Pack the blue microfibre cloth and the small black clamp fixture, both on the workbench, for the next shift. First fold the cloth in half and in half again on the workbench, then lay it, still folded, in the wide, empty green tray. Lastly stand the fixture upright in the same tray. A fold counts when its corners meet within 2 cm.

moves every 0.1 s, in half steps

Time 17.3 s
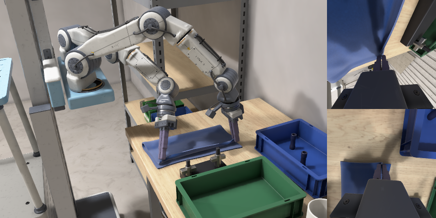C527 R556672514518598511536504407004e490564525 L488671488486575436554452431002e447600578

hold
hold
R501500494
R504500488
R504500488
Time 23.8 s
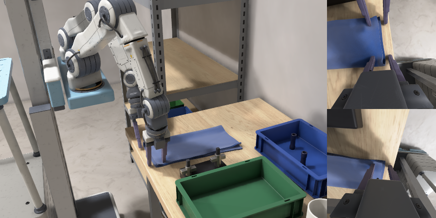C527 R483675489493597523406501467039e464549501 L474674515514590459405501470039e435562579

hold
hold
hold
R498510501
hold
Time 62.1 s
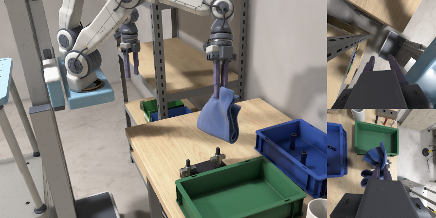C527 R534610473491589454406478475010e473540528 L459633591497600495438494422040e413522622

R472506373497502499500
R472508373
R472514373497502499500
R472516373497502499500
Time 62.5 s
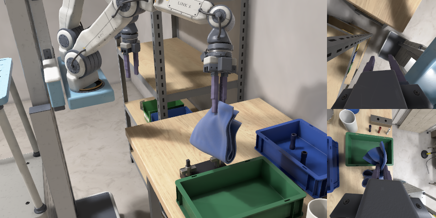C527 R530611451491588454405478476010e473545518 L459633591497600495438494422040e413522622

R473518377
R474516383496502498500
R478514407
R485510433
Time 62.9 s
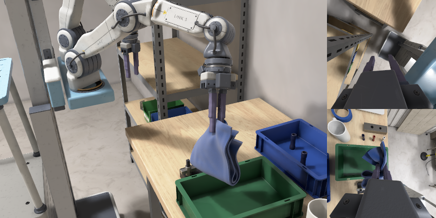C527 R526614432491588453405478477010e474553507 L459633591497600495438494422040e413522622

R490504463
hold
hold
hold
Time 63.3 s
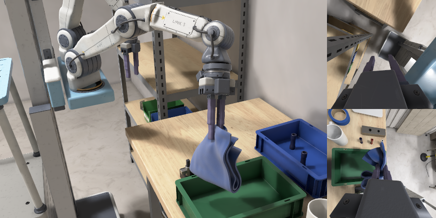C527 R525615427491588453405478478010e474556504 L459633591497600495438494422040e413522622

hold
hold
hold
hold
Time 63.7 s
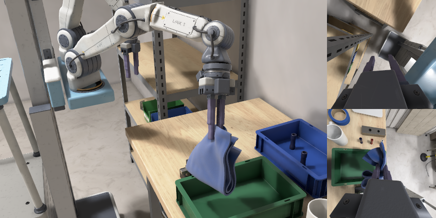C527 R525615427491588453405478478010e474556504 L459633591497600495438494422040e413522622

hold
hold
hold
hold
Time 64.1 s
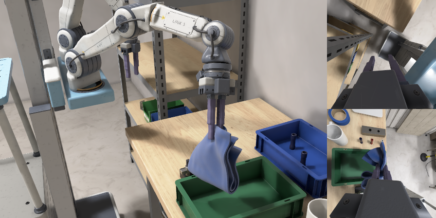C527 R525615427491588453405478478010e474556504 L459633591497600495438494422040e413522622

R500500500
hold
hold
hold
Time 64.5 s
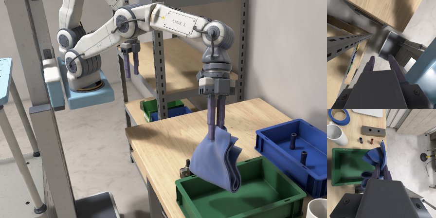C527 R525615427491588453405478478010e474556504 L459633591497600495438494422040e413522622

hold
hold
hold
hold
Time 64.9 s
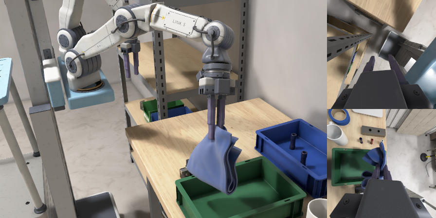C527 R525615427491588453405478478010e474556504 L459633591497600495438494422040e413522622

hold
hold
hold
hold
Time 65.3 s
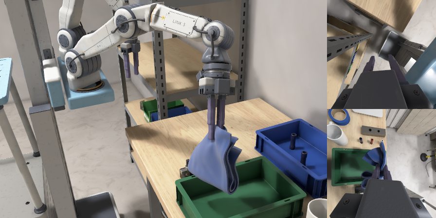C527 R525615427491588453405478478010e474556504 L459633591497600495438494422040e413522622

hold
hold
hold
hold
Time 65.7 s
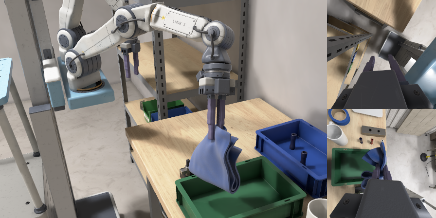C527 R525615427491588453405478478010e474556504 L459633591497600495438494422040e413522622

hold
hold
hold
hold
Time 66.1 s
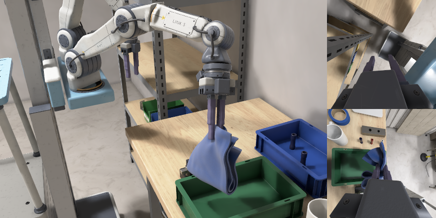C527 R525615427491588453405478478010e474556504 L459633591497600495438494422040e413522622

hold
hold
hold
hold
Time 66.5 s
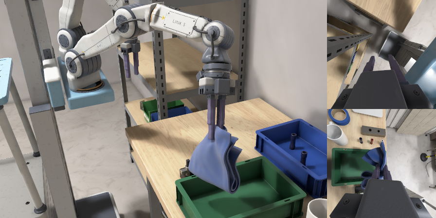C527 R525615427491588453405478478010e474556504 L459633591497600495438494422040e413522622

hold
hold
hold
R503512501
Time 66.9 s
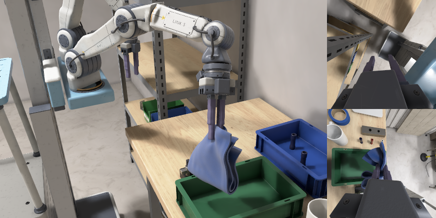C527 R525615427491588453405478478010e474556504 L459633591497600495438494422040e413522622

R506528501
R510556501501500502500
R514580503504500502500
R519598504
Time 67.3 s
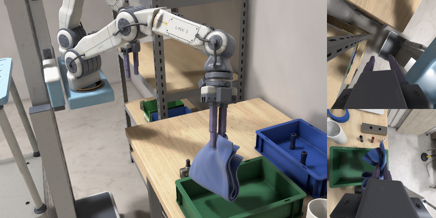C527 R526623427490588453405478477010e476559503 L459633591497600495438494422040e413522622

R527606504503498501500
R538604507502498499500
R550600508499498496500
R564592511499496491500
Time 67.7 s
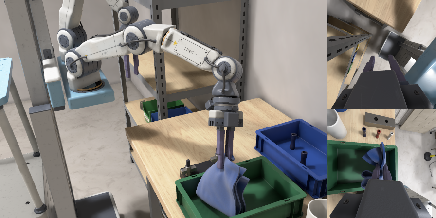C527 R532640428491589455405478476010e481570502 L459633591497600495438494422040e413522622

R575584516498494487500
R583576518500492481500
R586568518499490477500
R584562519498488475500
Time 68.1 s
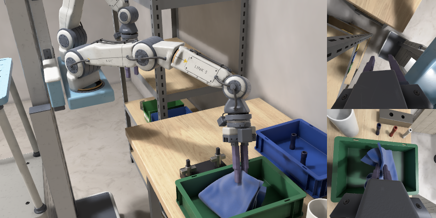C527 R545654431501589454405487473009e486583502 L459633591497600495438494422040e413522622

R579556518498488475500
R573552517501488476500
R564546513501488476500
R549534509501490480500
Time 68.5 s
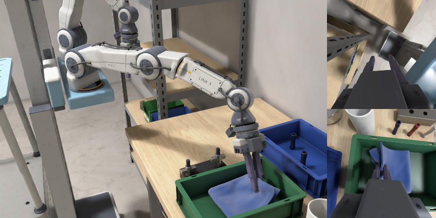C527 R557663434516588455406500466009e488590503 L459633591497600495438494422040e413522622

R533524507500492486500
R519512504
hold
hold
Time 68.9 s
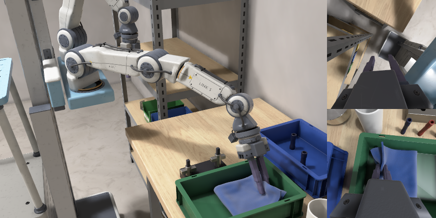C527 R562666435523587455407505463009e488592503 L459633591497600495438494422040e413522622

hold
hold
R500488500502496499527
R500472500503492501500
R495446503506482501500
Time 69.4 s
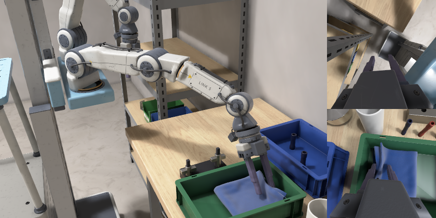C527 R562665435524587456408506461036e488591503 L459633591497600495438494422040e413522622

R488428508508472505500
R479424516509462506500
R469434522510456508500
R462448530508454509500
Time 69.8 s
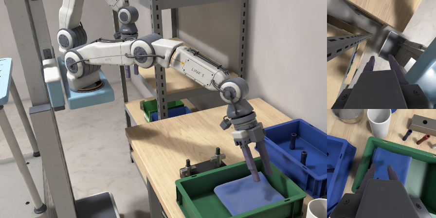C527 R559653437529589465417505445036e484577502 L459633591497600495438494422040e413522622

R459456532508452512500
R457462533508452512500
R457466533506452513500
R455472534506452513500
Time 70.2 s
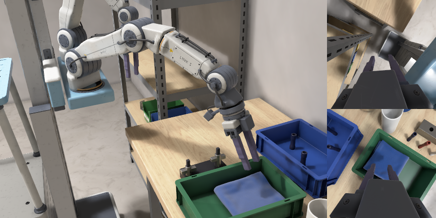C527 R552646442531592477435503424036e478565501 L459633591497600495438494422040e413522622

R454476535506452513500
R454482535505452511500
R453486538503452512500
R453492538503452512500
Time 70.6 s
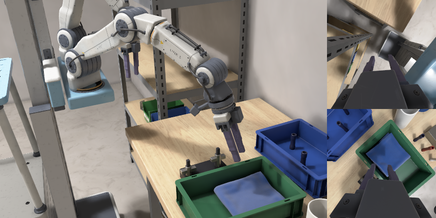C527 R544643448529595488458501409036e473558502 L459633591497600495438494422040e413522622

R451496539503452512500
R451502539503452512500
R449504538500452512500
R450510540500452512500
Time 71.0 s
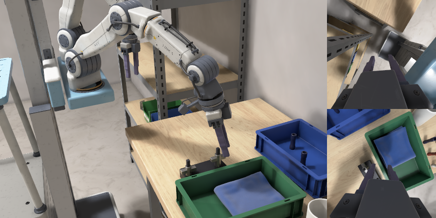C527 R536643454525597496485500401036e470553503 L459633591497600495438494422040e413522622

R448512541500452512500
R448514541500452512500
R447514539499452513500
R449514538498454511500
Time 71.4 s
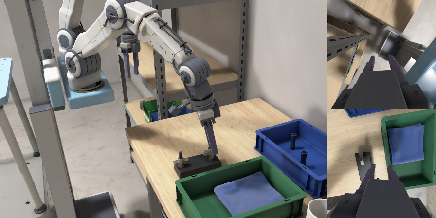C527 R527645461519598502513500401036e467549504 L459633591497600495438494422040e413522622

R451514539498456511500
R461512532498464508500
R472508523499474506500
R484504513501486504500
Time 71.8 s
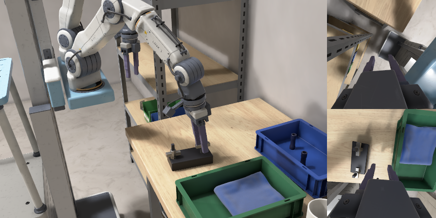C527 R520647466513599504535499406036e466545506 L459633591497600495438494422040e413522622

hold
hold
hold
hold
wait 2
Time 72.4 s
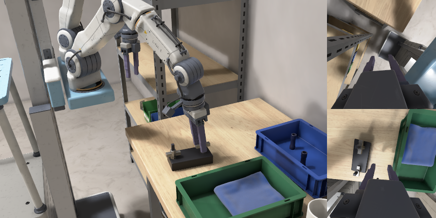C527 R519647467512599505537500407036e466545507 L459633591497600495438494422040e413522622

R495500510499502498540
R489500526501506497540
R479500552501512497526
R469500573501516494500
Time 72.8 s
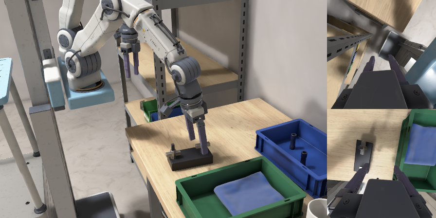C527 R518647471513599505534500406079e464543509 L459633591497600495438494422040e413522622

R462498589501520494500
R460498593501520494500
R468498576502516496500
R477500556502512496500
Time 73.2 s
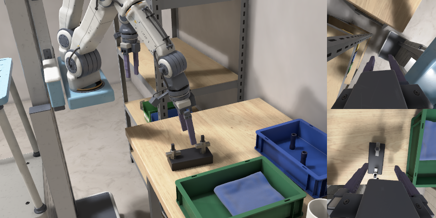C527 R511647485517599504524499403080e459534517 L459633591497600495438494422040e413522622

R486500530
hold
hold
hold
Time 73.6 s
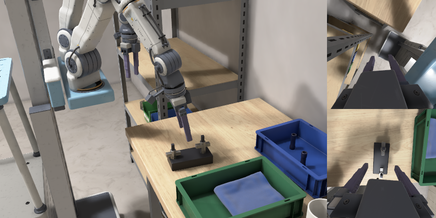C527 R510647489518598504521500402080e457532519 L459633591497600495438494422040e413522622

hold
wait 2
R503508501
R504520502501500497500
R509540503502498492500
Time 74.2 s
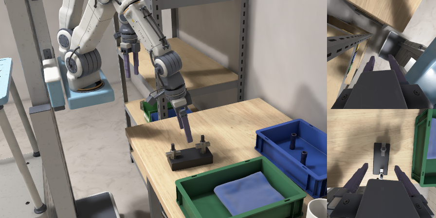C527 R510649489519598504521500402080e458533519 L459633591497600495438494422040e413522622

R512558504502498489500
R512568504502496489500
R509570503502498492500
R504566502
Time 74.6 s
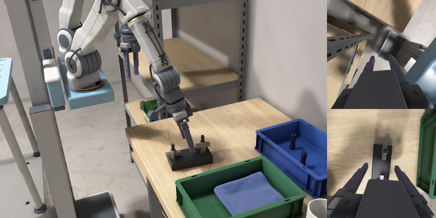C527 R512660490524597506523500403080e463538514 L459633591497600495438494422040e413522622

R503562501
R500558500499500498500
R500554500
R500542500
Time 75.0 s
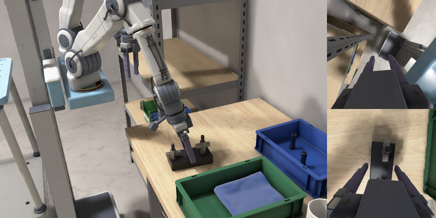C527 R512670490525597506523500403080e467544510 L459633591497600495438494422040e413522622

R500530500
R500516500
hold
hold
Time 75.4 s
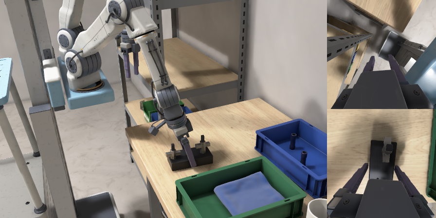C527 R512673490525597506523500403080e469547509 L459633591497600495438494422040e413522622

hold
R500500500500500500460
R500500500500500500460
R500500500500500500460
R500500500500500500490
R500500500500500500490
R500500500500500500490
hold
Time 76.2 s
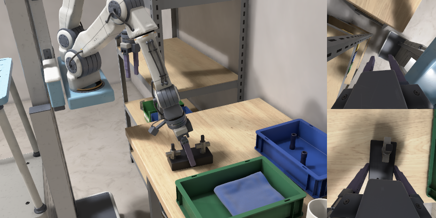C527 R512673490525597506523500403070e469547509 L459633591497600495438494422040e413522622

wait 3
R500488500
R500470500
R500440500
R500412500 L498498501
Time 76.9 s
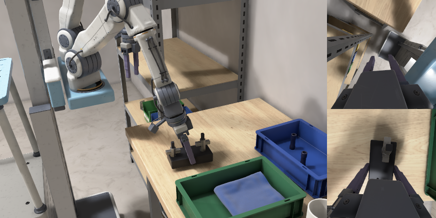C527 R512669490525597506523500403070e467544510 L459633591497600495438494422040e413522622

R500390500
R499384496500502500500
R504398476500514500500
R507422452500528500500
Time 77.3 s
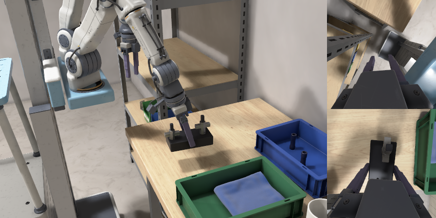C527 R512652489525597505521500402070e459534517 L459633591497600495438494422040e413522622

R511454436500540500500
R512478427500546500500
R513494425499548498500
R512500423499550498500
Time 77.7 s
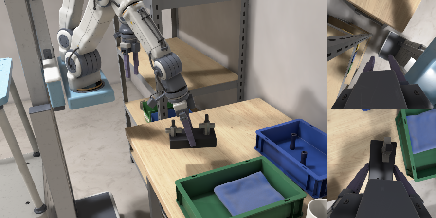C527 R514647478525597499496500400070e458535515 L459633591497600495438494422040e413522622

R512500423499550498500
R512500423499550498500
R514500422499548498500
R513500425500548500500
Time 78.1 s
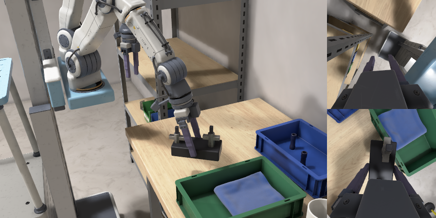C527 R517647465524597491467500405070e460539510 L459633591497600495438494422040e412522622

R513498425500548500500
R512498423499550498500
R512500423499550498500
R514500422499548498500
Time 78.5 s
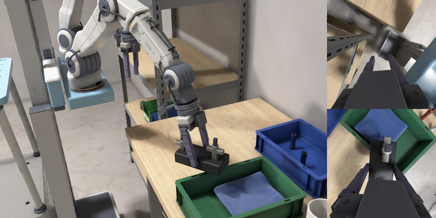C527 R519648452521597485442500419070e463545505 L459633591497600495438494422040e412522622

R515500424499548498500
R512500423499548498500
R512500423499550498500
R512500423500548500500
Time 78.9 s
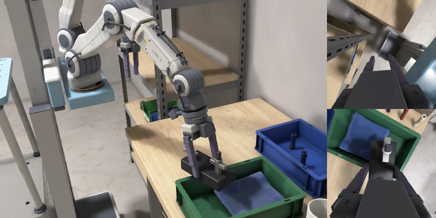C527 R522649439516597480421500438070e467553499 L459633591497600495438494422040e412522622

R514498426500548500500
R514498429499544498500
R511498443497536499500
R507498460497526499500
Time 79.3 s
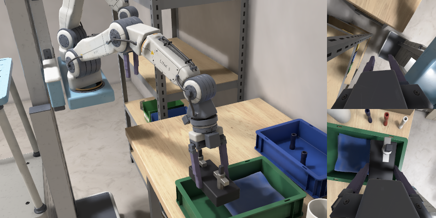C527 R524649427510597477408500461070e470565494 L459633591497600495438494422040e412522622

R505496478
hold
hold
hold
R500496500
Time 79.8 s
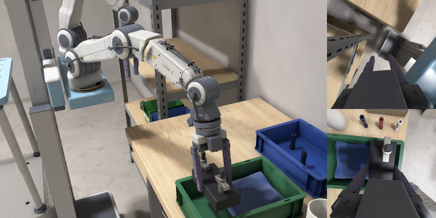C527 R525650424508597476406500466070e471569492 L459633591497600495438494422040e413522622

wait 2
R500504500
R498514501
R498532501
R497548499
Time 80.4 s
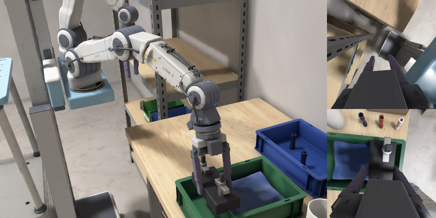C527 R524653424508597476406500466070e472570492 L459633591497600495438494422040e413522622

R497560499
R497566499
R497562499
R497554499
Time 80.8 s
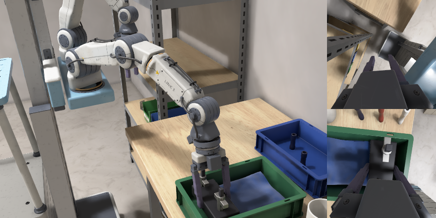C527 R524665424508597476406500466070e473575490 L459633591497600495438494422040e413522622

R498542501
R498530501
R498518501
R500510500
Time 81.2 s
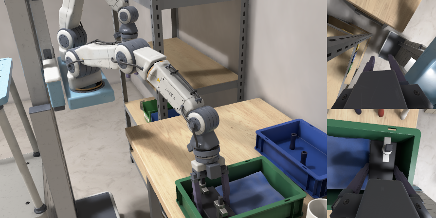C527 R524670424508597476406500466070e473579490 L459633591497600495438494422040e413522622

R500504500
hold
hold
R499490503499500498510
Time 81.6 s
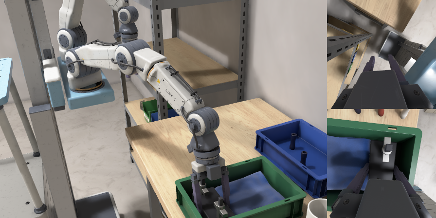C527 R524671424508597476406500466070e474580489 L459633591497600495438494422040e413522622

R499476503
R499446506
R495426508
R497406509
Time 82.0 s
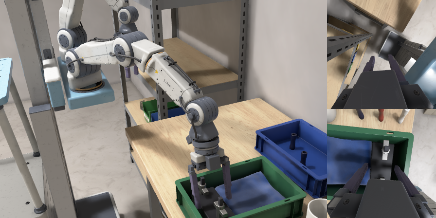C527 R524662425509596475406500466080e472574491 L459633591497600495438494422040e413522622

R494396513501500502500
R493394522
R489396534504500502500
R479410559507500503500
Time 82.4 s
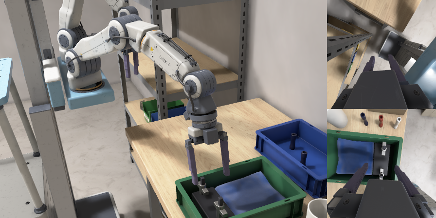C527 R522644429508597476406500466080e470562495 L459633591497600495438494422040e413522622

R472422582509500503500
R466436601512500504500
R463440608512500504500
R461446609512500504500
